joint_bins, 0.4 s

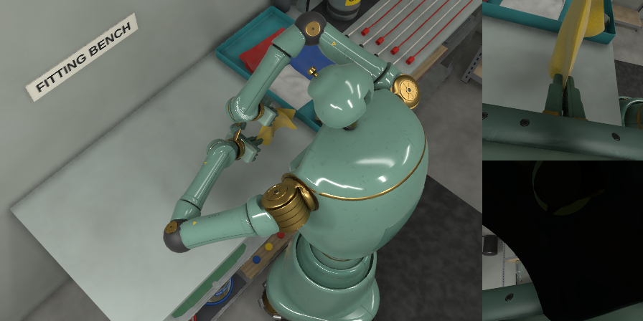R joints 130 -11 -120 96 162 -121 42, 410 -51 996, -1 -67 -74, 100 -1 0, 4. L joints 61 46 -77 122 94 -46 -18, 409 9 887, -1 -82 -57, -100 1 0, 4. Torso joints 289. Base. Camera -161 704 2330, 34 -36 -87, -72 -69 1

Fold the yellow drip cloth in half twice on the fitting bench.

128 128 128 128 128 128 128 15 128 128 128 128 128 128 128 14 128 128 128 128
